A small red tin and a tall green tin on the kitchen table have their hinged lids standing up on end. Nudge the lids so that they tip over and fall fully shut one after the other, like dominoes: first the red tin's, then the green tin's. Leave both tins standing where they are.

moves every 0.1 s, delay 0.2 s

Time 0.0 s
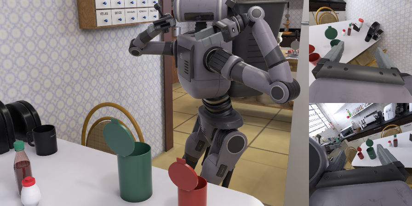C518 R504527624480506402406526521094e472563720 L539536544407535493488488598094e613581523

hold
L498503495
L495509486500499499494
L492515475501497497500
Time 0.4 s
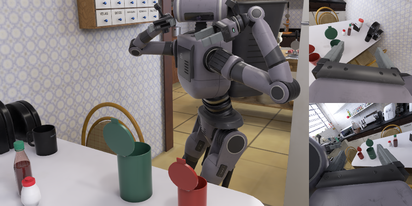C518 R504527624480506402406526521094e472563720 L538537543407535493488488599094e613582524

L490520465502495495474
L489523459503493494500
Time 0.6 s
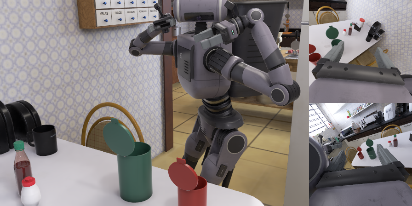C518 R504527624480506402406526521094e472563720 L536540538408537491485488598094e615584526

L488525456503492492460
L487526454504490490478e503494500
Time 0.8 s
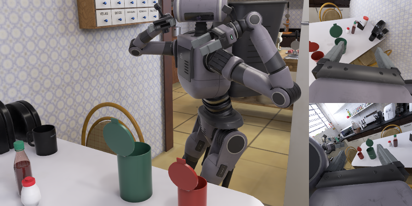C518 R504527624480506402406526521094e472563720 L534545529410542487480486597070e617586528

L487525454504489490474
L487526453504488489500
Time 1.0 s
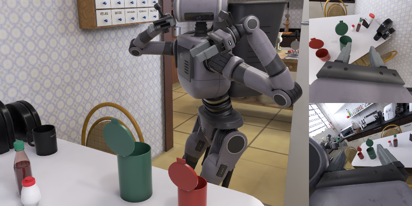C518 R504527624480506402406526521094e472563720 L531551519414549483473485595048e617585528

L488526453504488488482
L489525454505488488500e491481487
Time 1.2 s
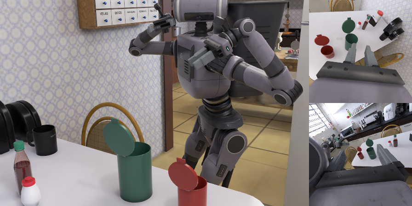C518 R504527624480506402406526521094e472563720 L528557508421556477463485592028e618581527

L489525454505487488490e488481485
L488526454504487488500e485480484
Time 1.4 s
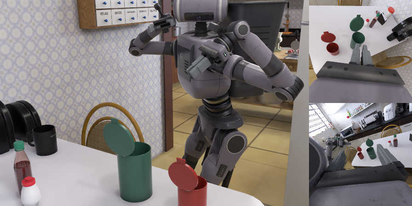C518 R504527624480506402406526521094e472563720 L525563498428565473454486588010e616577525

L488526454504487487500e480481482
L488526454505487487500e473483480
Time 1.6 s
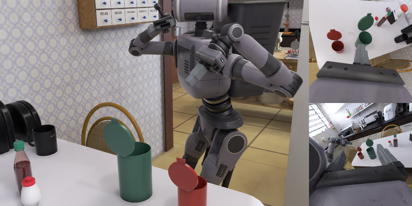C518 R504528624480506402406526521094e472563720 L523569488437572469445488583000e613573521

L488526455505487488500
L488526455504487488500
